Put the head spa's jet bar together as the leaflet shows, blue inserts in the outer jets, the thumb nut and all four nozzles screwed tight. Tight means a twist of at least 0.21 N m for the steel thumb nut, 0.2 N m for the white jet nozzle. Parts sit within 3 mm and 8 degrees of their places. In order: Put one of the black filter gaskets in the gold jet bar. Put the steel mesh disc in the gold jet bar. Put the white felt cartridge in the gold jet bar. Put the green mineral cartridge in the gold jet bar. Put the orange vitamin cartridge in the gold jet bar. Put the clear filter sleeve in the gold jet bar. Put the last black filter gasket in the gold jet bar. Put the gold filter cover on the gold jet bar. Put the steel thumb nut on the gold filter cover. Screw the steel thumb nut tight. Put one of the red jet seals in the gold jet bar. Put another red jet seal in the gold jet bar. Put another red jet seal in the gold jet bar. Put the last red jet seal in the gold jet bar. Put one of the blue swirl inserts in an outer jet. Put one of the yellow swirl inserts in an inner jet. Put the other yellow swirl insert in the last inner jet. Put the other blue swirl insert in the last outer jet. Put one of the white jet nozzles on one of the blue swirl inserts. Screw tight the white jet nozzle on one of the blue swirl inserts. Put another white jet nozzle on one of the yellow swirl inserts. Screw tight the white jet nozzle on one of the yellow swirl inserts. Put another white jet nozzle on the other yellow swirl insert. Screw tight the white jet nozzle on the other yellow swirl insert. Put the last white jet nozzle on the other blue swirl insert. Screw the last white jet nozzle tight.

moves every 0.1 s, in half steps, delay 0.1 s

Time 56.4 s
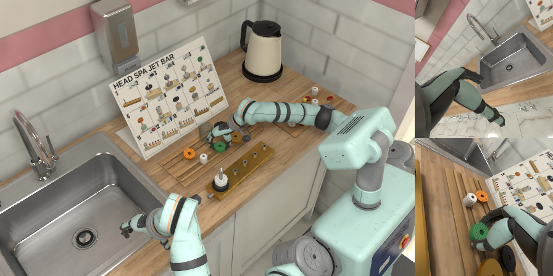C547 R511774491500600500402500518034t513515604i520561605m505562605e604749503 L466713365499600500593501462081t513510603i518411604m503410605e509715302

R504452475500496500500t501517497i499491499m500491498
R505444451500492500500i499491498
R504442434500488500500
R502440423500486500500
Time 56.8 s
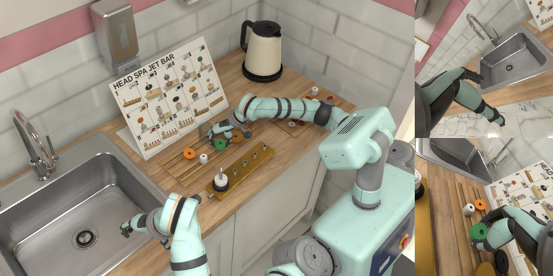C547 R511765486500600500401500515033t513515604i520561606m505561605e602744503 L466713365499600500593501462081t513510603i518411604m503410605e509715302

R502436418500486500500
R502434418497486499500
R501436419497486499500
R497440421500486500500
